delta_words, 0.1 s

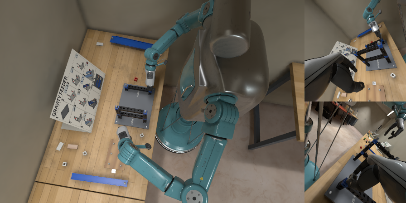R 46 1177 546, 1 100 -7, -17 -7 -98, 7, tips 15 31 124, 15 61 126, 6 45 63. L -83 1007 196, 0 100 0, 43 0 -90, 22, tips 15 -21 124, 16 -73 125, 6 -43 74. Base. Camera 1282, 4 93 36, 100 -5 0

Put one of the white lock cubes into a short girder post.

R right 1 down 3 near 1 tipaway 0 close 7t501509498i501492497m500500500 L right 0 close 1t500500500i499501500m500500500 B500500500
